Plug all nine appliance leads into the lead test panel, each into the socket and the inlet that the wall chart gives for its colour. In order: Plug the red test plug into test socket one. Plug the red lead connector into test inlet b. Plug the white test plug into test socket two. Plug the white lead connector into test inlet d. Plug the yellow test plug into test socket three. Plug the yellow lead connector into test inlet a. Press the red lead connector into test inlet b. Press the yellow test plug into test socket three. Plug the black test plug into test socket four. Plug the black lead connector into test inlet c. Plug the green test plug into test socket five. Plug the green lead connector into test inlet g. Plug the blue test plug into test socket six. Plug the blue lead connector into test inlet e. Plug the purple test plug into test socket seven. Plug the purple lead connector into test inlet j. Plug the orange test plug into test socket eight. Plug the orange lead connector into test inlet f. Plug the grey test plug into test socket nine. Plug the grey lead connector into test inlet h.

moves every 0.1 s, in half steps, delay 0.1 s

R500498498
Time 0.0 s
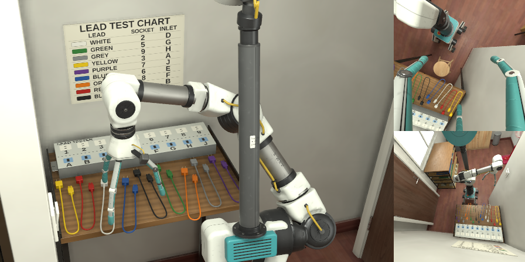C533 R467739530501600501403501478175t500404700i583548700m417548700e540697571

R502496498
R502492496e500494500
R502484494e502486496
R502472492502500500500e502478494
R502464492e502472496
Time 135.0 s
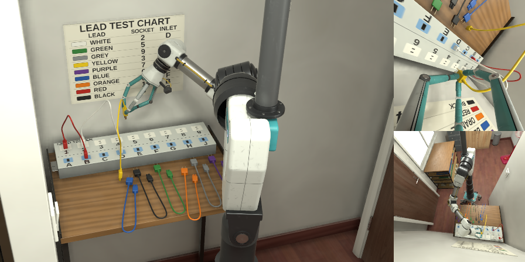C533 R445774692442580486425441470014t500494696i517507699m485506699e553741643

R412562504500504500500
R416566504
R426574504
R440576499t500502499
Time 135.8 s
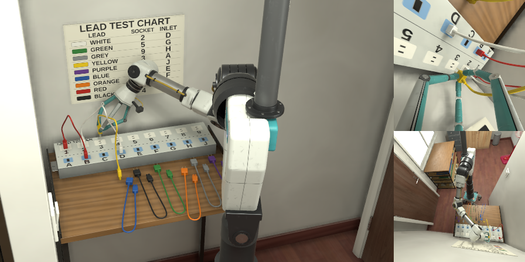C533 R421796693442581487424441472014t500493696i517507699m485506699e535742644

R500514496
hold
hold
hold
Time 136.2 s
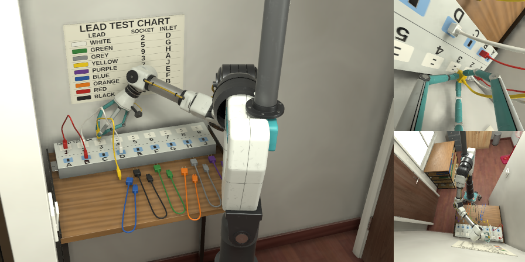C533 R420800693442580487424441472014t500493696i517507699m485506699e534743643

R502500498506502496500t500501500m529496489
R502504496510502490500
R502506494510502490500
R502504496
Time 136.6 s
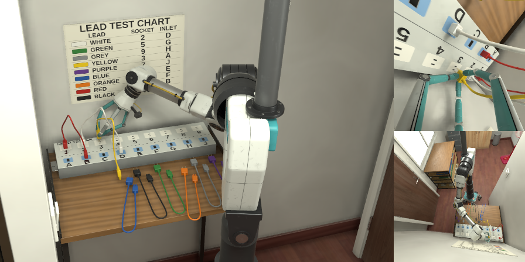C533 R420801693443582489423443471015t500493696i517507699m485506699e534743643

R502504496
R504504496
R504504496
R504504496
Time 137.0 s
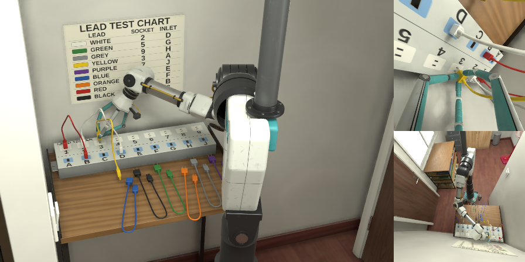C533 R420802693446584492421446470015t500493696i517507699m485506699e534743643

R504504498
hold
R504502498
Rm529496489
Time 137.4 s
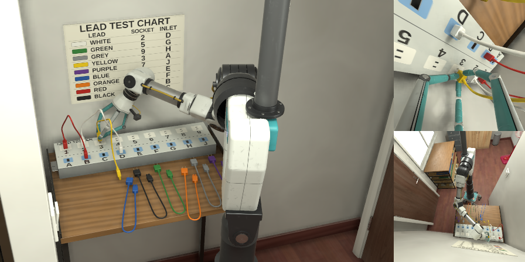C533 R421803693446584492421446470015t500493696i516507699m485506699e534744642

hold
hold
R500504496t500504498i462490483m536492485
R500510496t500508497i458487480m540490482
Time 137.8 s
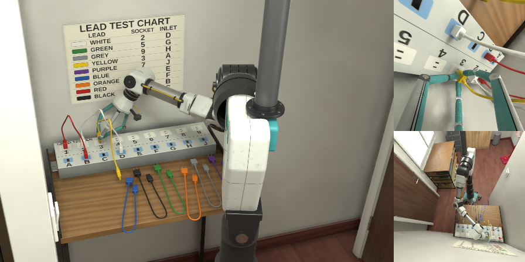C533 R421803693446583492421446470015t500493696i516507699m485506699e534744642

R500514496t500508497m541489481
R500516496i461489482m539491483
R500516498
R502518496i460490482
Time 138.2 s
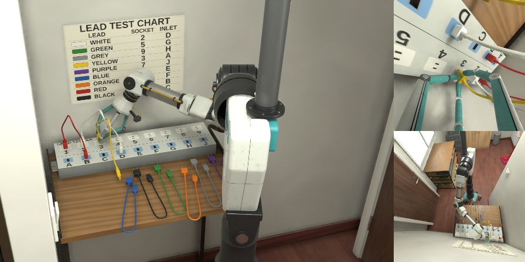C533 R420805693445583492422446470013t500495695i516507698m485507699e533744642

R502522496t500506498
R502524498
R500528498t500505499
R500530496t500504499
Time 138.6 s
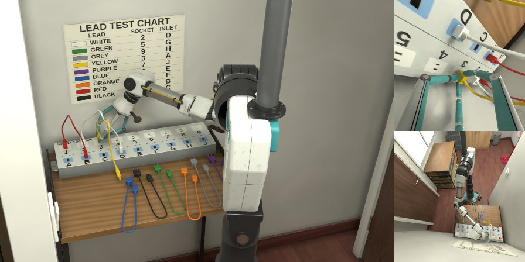C533 R421806693445583492422445470013t500497695i516509698m485508699e533744642

Rt500512494i466481485m534481484
hold
R500512496
R500504494
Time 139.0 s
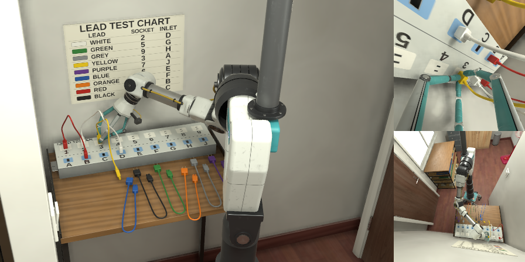C533 R421807693445583492422445470012t500498693i516508698m485506699e533744642

R500498496m534484484
R500494496
hold
hold
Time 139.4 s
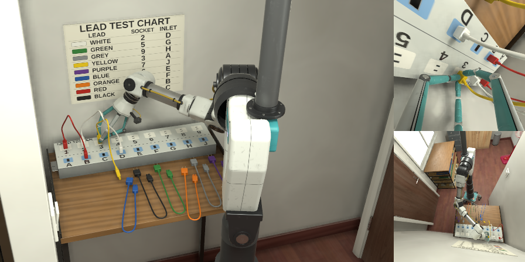C533 R421807693446583491422446470012t500497694i516507698m485504699e533744642

R502500496i467485485m534486484
R502502496
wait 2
Rt500507497i483492494m518493493
Rt500499500i500500501m500500501
Ri501500500m499500500
Rt500499500i501500500m499501500
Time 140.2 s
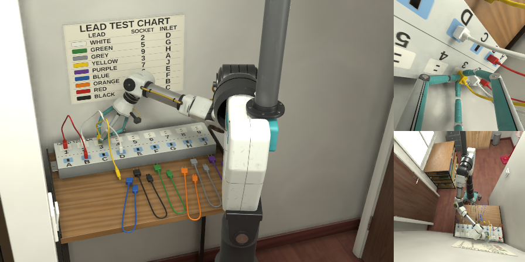C533 R421807693446583492422446470014t500496694i517507698m484505699e533744642

Rt500498500i501501499m499501499
Rt500497500i502501499m499501499
Rt500488503i504504500m497504500
Rt500486504i503504501m497506500
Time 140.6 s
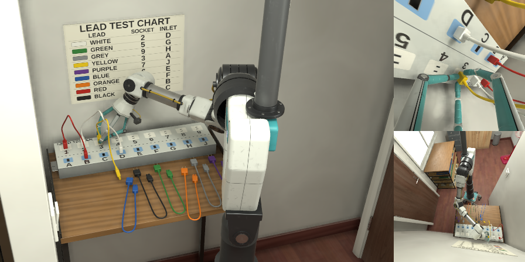C533 R421807693446584492421446470018t500493694i519508698m481506699e533744642

Rt500489504i500503502m498505501
Rt500491503i499501501m500502500
R504498498t500491503
R504496498t500489503m501500500
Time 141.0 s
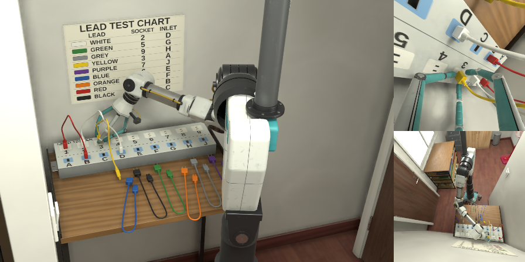C533 R420807693446583492422446470031t500483697i521512700m479512699e533744642

R508490498t500488503
R514482500t500488503
R522468499t500489503
R532450501e522494505
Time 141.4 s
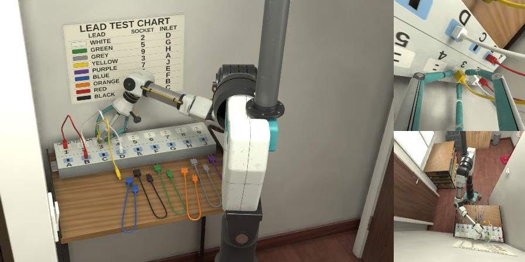C533 R421805693446583492421446470035t500476699i521512699m479512699e534744642

R556436497498500498500t500499500
R590428488494498492500t500505498
R619446465488496482500t500506498
R631478437481494472500t500505499
